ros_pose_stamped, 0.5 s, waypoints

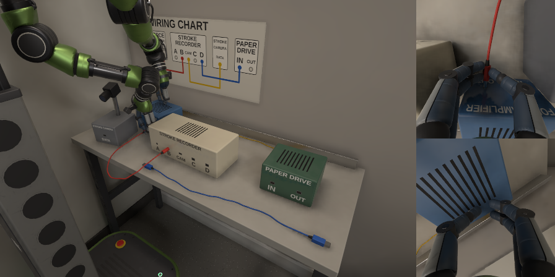R 528 113 123, 19 22 -96, 40 87 28, 13, tips 0 -16 145, 12 15 147, -12 15 147. L 371 69 54, 0 0 -100, 9 100 0, 6, tips 0 14 144, 12 -10 145, -12 -10 145. Base. Camera -225 -684 561, 69 50 -52, 58 -82 -2
right_pose: {position: {x: 0.5282, y: 0.1132, z: 0.1229}, orientation: {x: 0.215, y: 0.965, z: 0.130, w: 0.068}}
right_gripper: {position: 0.0132}
right_thumb: {thumb_x: 0.0000, thumb_y: -0.0157, thumb_z: 0.1453}
right_index: {index_x: 0.0115, index_y: 0.0148, index_z: 0.1466}
right_middle: {middle_x: -0.0115, middle_y: 0.0146, middle_z: 0.1467}
left_pose: {position: {x: 0.3707, y: 0.0689, z: 0.0540}, orientation: {x: 0.046, y: 0.999, z: -0.002, w: 0.002}}
left_gripper: {position: 0.0063}
left_thumb: {thumb_x: 0.0000, thumb_y: 0.0137, thumb_z: 0.1441}
left_index: {index_x: 0.0115, index_y: -0.0099, index_z: 0.1451}
left_middle: {middle_x: -0.0115, middle_y: -0.0096, middle_z: 0.1447}
base: {forward: 0.0000, left: 0.0000, turn_left: 0.000}

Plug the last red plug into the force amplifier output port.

right_pose: {position: {x: 0.5256, y: 0.1100, z: 0.1139}, orientation: {x: 0.215, y: 0.965, z: 0.131, w: 0.068}}
right_gripper: {position: 0.0290}
right_thumb: {thumb_x: 0.0000, thumb_y: -0.0307, thumb_z: 0.1493}
right_index: {index_x: 0.0115, index_y: 0.0147, index_z: 0.1472}
right_middle: {middle_x: -0.0115, middle_y: 0.0149, middle_z: 0.1468}
left_pose: {position: {x: 0.3886, y: 0.0677, z: 0.0540}, orientation: {x: 0.047, y: 0.999, z: 0.001, w: 0.001}}
left_gripper: {position: 0.0000}
left_thumb: {thumb_x: 0.0000, thumb_y: -0.0110, thumb_z: 0.1317}
left_index: {index_x: 0.0115, index_y: 0.0131, index_z: 0.1330}
left_middle: {middle_x: -0.0115, middle_y: 0.0138, middle_z: 0.1312}
base: {forward: -0.0001, left: 0.0001, turn_left: 0.000}
